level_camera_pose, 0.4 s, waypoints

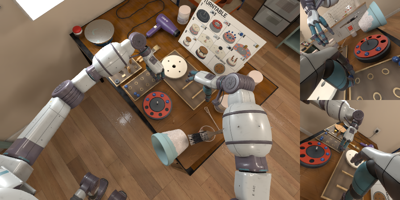R 239 792 345, 0 100 0, -61 0 80, 119, tips 21 -14 151, 30 130 153, 6 130 154. L 27 902 472, 11 99 -8, -78 14 61, 9, tips 21 -41 154, 34 -70 155, 9 -72 155. Base. Camera 1695, -1 94 34, 100 1 0
R560698336500600500439500580119t500500500i500500500m500500500 L507725368511599492422514561009t500500500i500500500m500500500 B500500500

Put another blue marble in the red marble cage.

Rt501500500 L505725367510599493416512552000t500493498i499503499m500503499
